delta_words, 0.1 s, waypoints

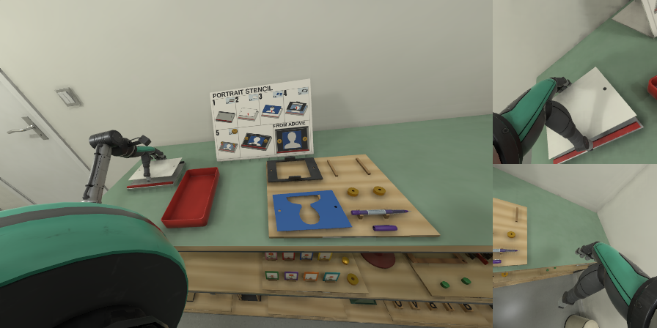R 434 168 111, 0 100 0, 65 0 76, 96, tips 15 -12 123, 21 106 124, 4 106 125, -13 107 122, -28 104 102. L -432 365 548, 1 100 0, -2 0 -100, 96, tips 16 21 118, 21 -116 118, 4 -114 121, -13 -115 118, -32 -108 100. Base. Head 41 26. Camera 409, -8 58 81, 99 14 0

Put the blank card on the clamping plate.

R right 0 tipaway 0t500500500 L left 7 down 2 near 1 cw 1t499495502i500505502m500502500r500503501l500499499 B500500500 E499500
